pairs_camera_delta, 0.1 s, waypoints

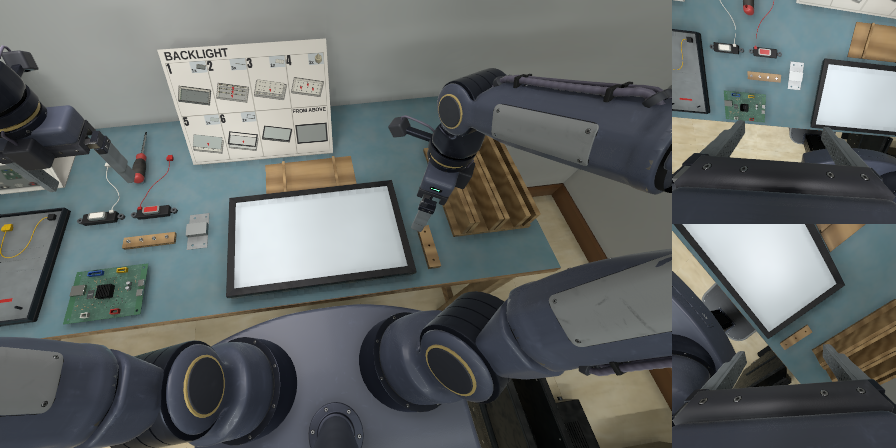R 173 -46 587, -1 48 88, 39 -80 45, 110. L -397 -73 494, 0 47 88, 99 -13 7, 110. Base. Head -8 62. Camera 736, 0 -47 -88

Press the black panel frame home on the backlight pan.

R: position x=+75 y=-45 z=-21 rotation rx=+0.8 ry=+6.1 rz=+10.3 | L: position x=-1 y=+0 z=+0 rotation rx=+0.1 ry=+0.0 rz=+0.0 | base forward=+0 left=+0 turn_left=+0.0 | head pan=+0.8 tilt=-0.8
